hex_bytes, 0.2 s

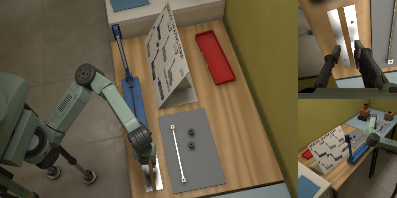R -153 1283 441, 0 100 0, 100 0 -5, 32. Base. Camera 1351, -10 86 50, 99 12 0

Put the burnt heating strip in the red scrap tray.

83D7E97A28078059C4BAD800800800
